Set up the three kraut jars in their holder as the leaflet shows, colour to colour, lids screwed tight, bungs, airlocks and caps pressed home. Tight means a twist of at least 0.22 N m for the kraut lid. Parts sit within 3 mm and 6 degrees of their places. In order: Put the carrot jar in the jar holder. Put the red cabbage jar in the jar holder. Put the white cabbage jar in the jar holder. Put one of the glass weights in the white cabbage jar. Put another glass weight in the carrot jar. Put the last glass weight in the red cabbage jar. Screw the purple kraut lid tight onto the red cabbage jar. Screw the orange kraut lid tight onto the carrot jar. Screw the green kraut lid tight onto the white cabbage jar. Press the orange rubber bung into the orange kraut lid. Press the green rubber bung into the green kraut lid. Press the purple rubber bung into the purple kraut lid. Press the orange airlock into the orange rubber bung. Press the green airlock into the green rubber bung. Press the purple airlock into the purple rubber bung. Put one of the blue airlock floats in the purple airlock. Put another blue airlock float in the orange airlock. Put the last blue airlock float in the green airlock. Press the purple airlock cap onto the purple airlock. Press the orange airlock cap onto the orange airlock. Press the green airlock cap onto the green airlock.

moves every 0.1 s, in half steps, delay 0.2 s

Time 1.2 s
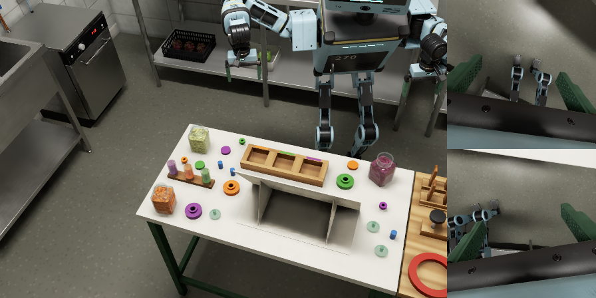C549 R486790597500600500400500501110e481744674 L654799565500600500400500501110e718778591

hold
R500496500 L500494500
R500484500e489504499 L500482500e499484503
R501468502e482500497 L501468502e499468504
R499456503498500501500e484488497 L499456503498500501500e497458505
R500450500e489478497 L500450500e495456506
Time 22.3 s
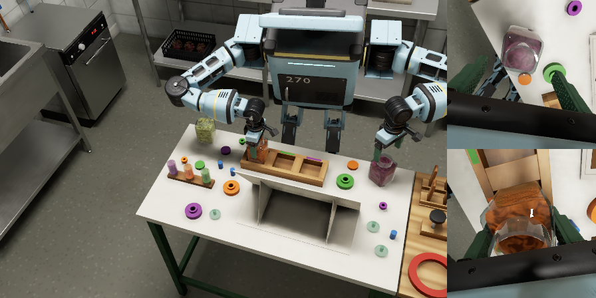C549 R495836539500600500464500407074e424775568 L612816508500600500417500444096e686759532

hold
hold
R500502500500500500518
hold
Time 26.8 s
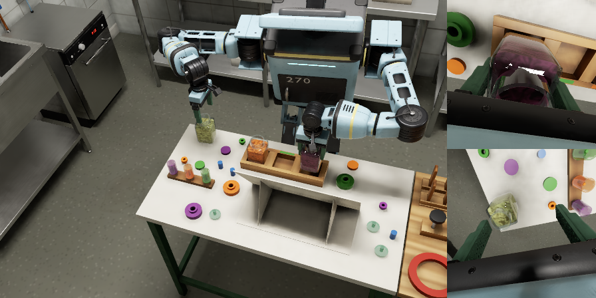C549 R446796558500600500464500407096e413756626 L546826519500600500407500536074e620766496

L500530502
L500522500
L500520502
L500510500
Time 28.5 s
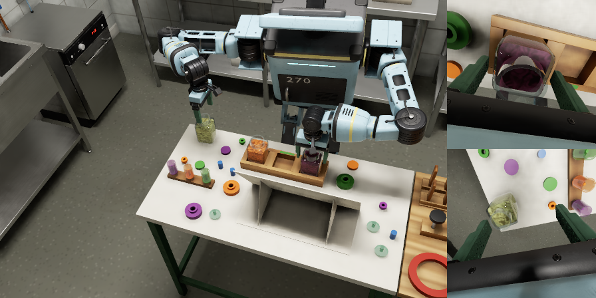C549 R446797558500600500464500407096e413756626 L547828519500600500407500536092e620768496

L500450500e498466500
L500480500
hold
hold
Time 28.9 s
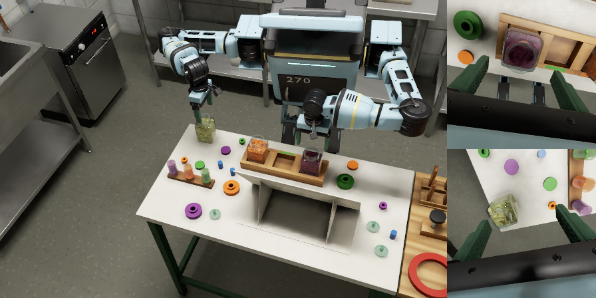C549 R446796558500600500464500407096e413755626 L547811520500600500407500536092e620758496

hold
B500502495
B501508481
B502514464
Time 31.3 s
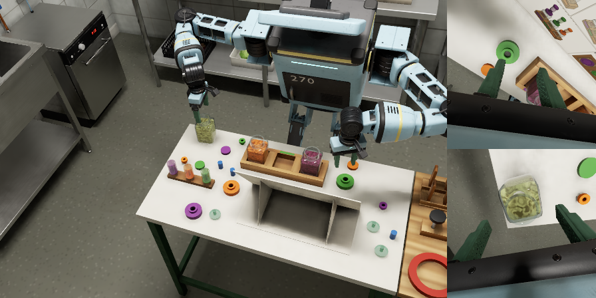C549 R440817578500600500474500403096e429754654 L575812492500600500402500482047e652758492

R500500500 L575578422500438500500
L563580423499446498500e521520516
L536566420497466499500
L506542421498486501500
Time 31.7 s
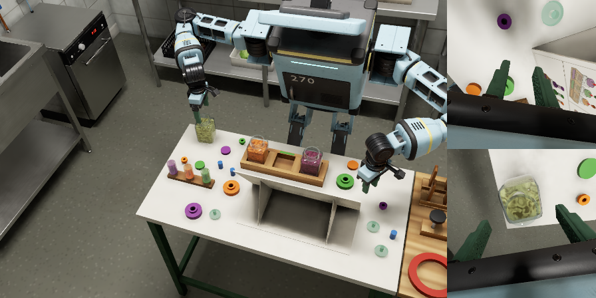C549 R440817578500600500474500403096e429754654 L593827474499600501423500436035e666764500

L480524431
L465512447
L472504470
hold
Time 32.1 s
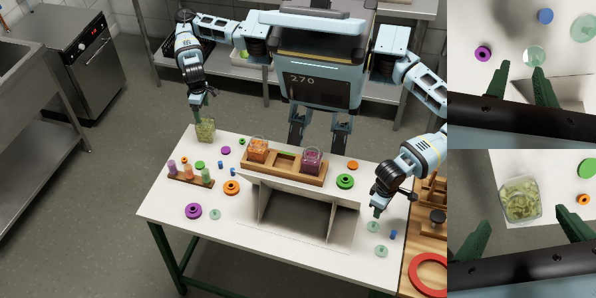C549 R440817578500600500474500403096e429754654 L597837457500600501435500424035e661768497

hold
L498500501
hold
hold
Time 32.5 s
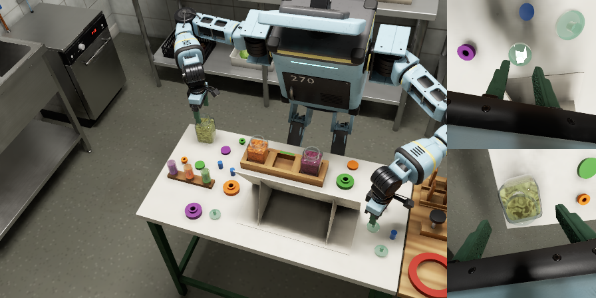C549 R440817578500600500474500403096e429754654 L594838454500600500435500424035e657768495

L498500501
L498500501
hold
hold
R501522502500498500500
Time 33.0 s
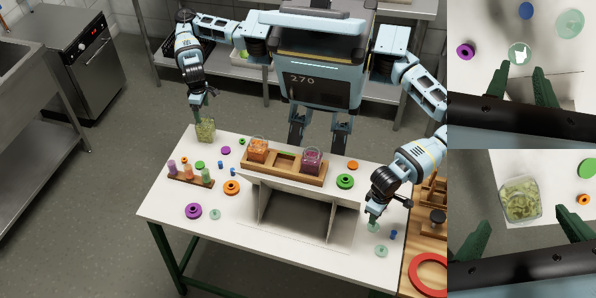C549 R440817578500600500474500403096e429754654 L593838454500600500435500424035e657768495

R499548503
R498564501500498500500
R500570500
R502564499
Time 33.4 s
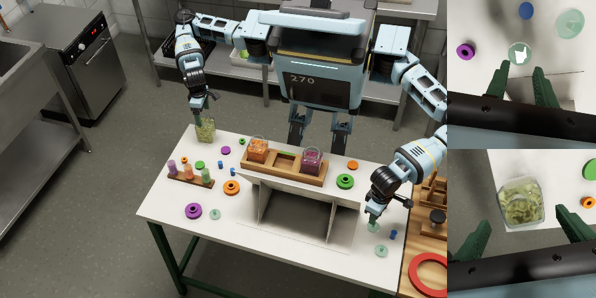C549 R440824579500600500475500403096e429754654 L593838454500600500435500424035e657769495

R500554500
R500542500
R500532500498500501468
R500518500
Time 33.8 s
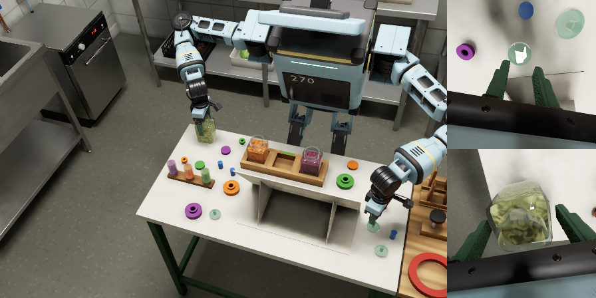C549 R440837579500600500476500403096e427755650 L593838454500600500435500424035e657769495

hold
hold
hold
hold
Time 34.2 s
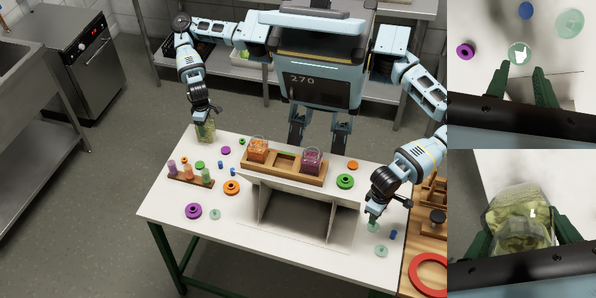C549 R440840579500600500476500403074e426756648 L593838453500600500435500424035e657768495

R500498500
R500490500
R500474500
R501440497e509498524
R504406499
R505390496500502500500
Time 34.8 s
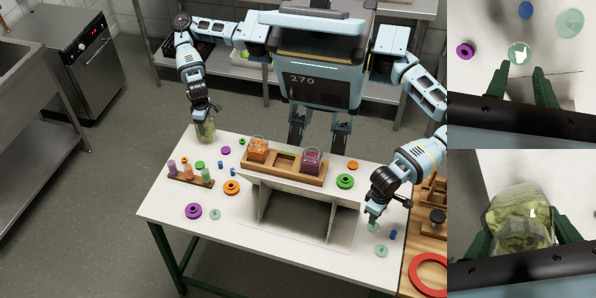C549 R440837579500600500476500403074e426755649 L593838453500600500435500424035e657769495

R509388495
R515388490500502500500
R523392483500504500500
R536398476
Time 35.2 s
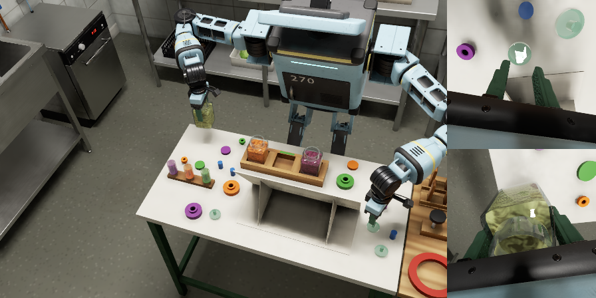C549 R441813578500600500475500403074e429754654 L593838454500600500435500424035e657769495

R549408471500502500500
R566432460500502500500
R580462450500504500500
R588490445e473502378
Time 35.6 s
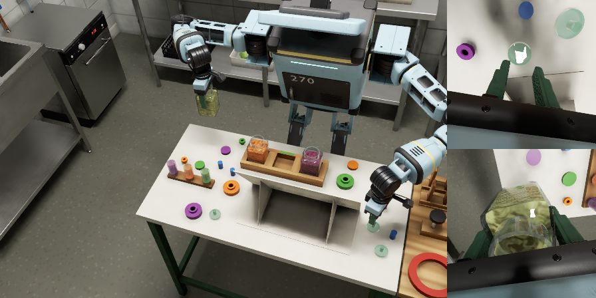C549 R450793572500600500472500404074e425754645 L593838454500600500435500424035e657769495

R592508444499502498500
R592516444
R594518443500504500500
R596518442500504500500
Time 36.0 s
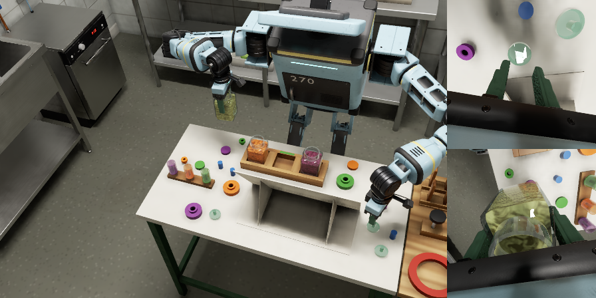C549 R470792560500600500470500405074e419755619 L593838453500600500435500424035e657769495

R596516442e532506366
R594516443499502498500e546504373
R594516443499504498500e555504381
R594518443e562506388
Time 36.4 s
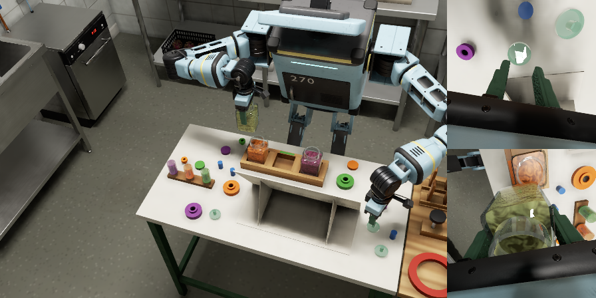C549 R490797548500600500468500405074e423757588 L593838453500600500435500424035e657769495

R592518444498502501500
R585530448498502501500
R573548455499502498500
R550572468499504498500
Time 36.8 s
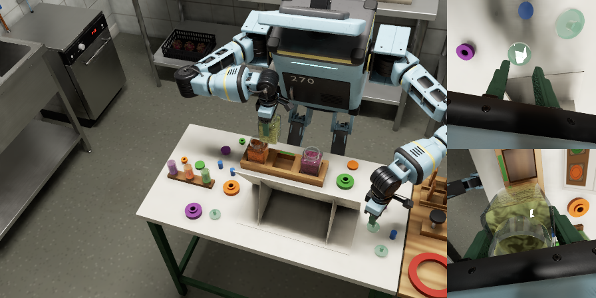C549 R511802535499600500466500406074e437759562 L593838453500600500435500424035e657769495

R528590483
R512584493
R503562497
R499530498
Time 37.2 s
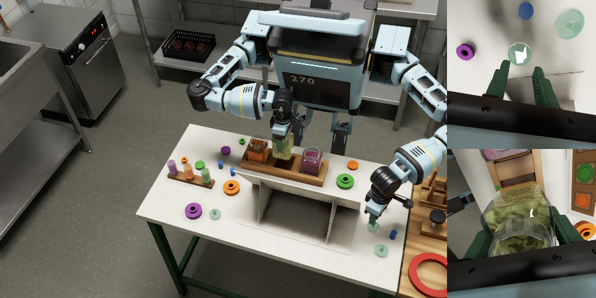C549 R521820529500600500464500407074e447768553 L593838453500600500435500424035e657769495

hold
R498498501
hold
R501500502
